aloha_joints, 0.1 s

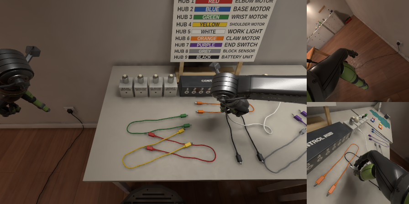R joints 92 50 -110 117 -121 103 -26, 436 -296 67, 13 2 -99, 13 -99 0, 5, tips 15 37 124, 24 59 125, 5 57 125, -10 42 56, -22 42 51. L joints 126 70 -133 121 -111 103 -44, 382 426 147, 3 0 -100, -1 -100 0, 96, tips 15 12 123, 23 -106 124, 6 -106 125, -10 -40 66, -21 -39 60. Torso joints 389. Base. Head 0 52. Camera 97 1 551, 62 0 -79, 0 -100 0
[2.201, 1.228, -2.321, 2.118, -1.944, 1.790, -0.765, 1.00, 0.015, 0.012, 0.123, 0.023, -0.106, 0.124, 0.006, -0.106, 0.125, -0.010, -0.040, 0.066, -0.021, -0.039, 0.060, 1.602, 0.875, -1.918, 2.047, -2.114, 1.789, -0.449, 0.06, 0.015, 0.037, 0.124, 0.024, 0.059, 0.125, 0.005, 0.057, 0.125, -0.010, 0.042, 0.056, -0.022, 0.042, 0.051, 0.389, 0.000, 0.000, 0.000, 0.000, 0.906]

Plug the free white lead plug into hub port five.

[2.201, 1.227, -2.321, 2.118, -1.944, 1.790, -0.765, 1.00, 0.015, 0.012, 0.123, 0.023, -0.106, 0.124, 0.006, -0.106, 0.125, -0.010, -0.040, 0.066, -0.021, -0.039, 0.060, 1.600, 0.867, -1.916, 2.028, -2.108, 1.786, -0.458, 0.00, 0.019, 0.065, 0.111, 0.021, 0.045, 0.120, 0.005, 0.044, 0.119, -0.011, 0.042, 0.057, -0.021, 0.041, 0.052, 0.389, 0.000, 0.000, 0.000, -0.001, 0.906]
